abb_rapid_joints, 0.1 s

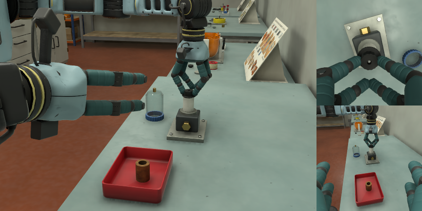R joints 57 35 -28 62 121 -92 18, 573 -167 264, -2 97 -24, 100 2 -1, 112, tips 19 -66 131, 19 66 131, -19 66 131, -19 -66 131. L joints 85 43 -83 70 -95 92 -158, 577 296 124, 0 0 -100, -100 8 0, 19, tips 19 18 130, 19 -18 131, -19 -6 127, -19 6 127. Torso joints 723. Base. Camera 834 -560 410, -36 86 -35, 92 38 0
T_ROB_R: MoveAbsJ [56.7,35.1,-28.1,61.6,121.0,-91.7,18.0], vmax, fine, tool0;
T_ROB_R: g_MoveTo 111.7;
T_ROB_R: Set_thumb [18.6,-65.9,131.2];
T_ROB_R: Set_index [18.6,65.7,131.2];
T_ROB_R: Set_middle [-18.6,65.7,131.2];
T_ROB_R: Set_ring [-18.6,-65.7,131.2];
T_ROB_L: MoveAbsJ [85.3,43.4,-82.9,69.8,-94.6,92.3,-158.2], vmax, fine, tool0;
T_ROB_L: g_MoveTo 19.2;
T_ROB_L: Set_thumb [19.1,17.5,130.5];
T_ROB_L: Set_index [18.6,-17.9,130.7];
T_ROB_L: Set_middle [-18.6,-5.9,126.6];
T_ROB_L: Set_ring [-18.6,5.8,126.6];
Set_torso [722.6];
Set_base [0.0,0.0,0.0];

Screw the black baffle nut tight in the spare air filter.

T_ROB_R: MoveAbsJ [56.7,35.1,-28.1,61.7,121.0,-91.7,18.1], vmax, fine, tool0;
T_ROB_L: MoveAbsJ [85.3,43.6,-82.9,70.1,-94.6,92.3,-157.6], vmax, fine, tool0;
T_ROB_L: g_MoveTo 5.1;
T_ROB_L: Set_thumb [19.1,14.5,129.5];
T_ROB_L: Set_index [18.6,-11.9,128.7];
T_ROB_L: Set_middle [-18.6,-3.9,125.6];
T_ROB_L: Set_ring [-18.6,3.8,125.6];
